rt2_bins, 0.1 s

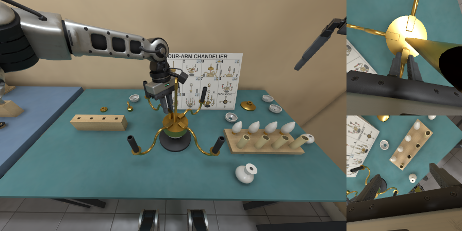R 364 -352 356, 20 -8 -98, -64 -77 -7, 110. L 463 20 159, -15 -15 -98, -70 72 0, 15. Base. Head 0 46. Camera 121 0 474, 70 0 -72, 0 -100 0

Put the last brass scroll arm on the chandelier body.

0 128 128 128 128 128 128 0 128 128 126 128 128 128 254 128 128 128 128 128
